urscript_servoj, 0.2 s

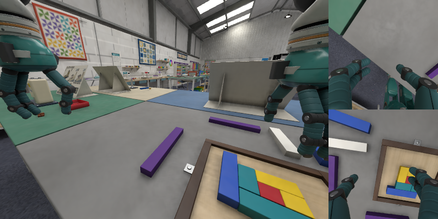R joints 98 67 -88 110 -83 81 73, 430 -219 105, -1 -8 -100, -98 19 -1, 114, tips 0 -66 146, 12 66 147, -12 65 147. L joints 83 84 -69 112 -82 85 -28, 415 317 131, 0 0 -100, 26 -96 0, 57, tips 0 38 145, 12 -36 147, -12 -37 147. Torso joints 481. Base. Camera 201 11 218, 94 11 -33, 11 -99 0
servoj([1.7171, 1.1762, -1.5335, 1.9254, -1.4452, 1.4149, 1.2733]) # right
rq_move(24) # right
set_thumb([0.000, -0.066, 0.146]) # right
set_index([0.012, 0.066, 0.147]) # right
set_middle([-0.012, 0.065, 0.147]) # right
servoj([1.4412, 1.4745, -1.2079, 1.9624, -1.4224, 1.4906, -0.4883]) # left
rq_move(139) # left
set_thumb([0.000, 0.038, 0.145]) # left
set_index([0.012, -0.036, 0.147]) # left
set_middle([-0.012, -0.037, 0.147]) # left
set_torso([0.481])
set_base([0.000, 0.000, 0.0000])

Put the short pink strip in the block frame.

servoj([1.6961, 1.2122, -1.5381, 1.8777, -1.4462, 1.4226, 1.2119]) # right
rq_move(23) # right
set_middle([-0.012, 0.065, 0.146]) # right
rq_move(138) # left
set_thumb([0.000, 0.038, 0.146]) # left
set_index([0.012, -0.037, 0.147]) # left
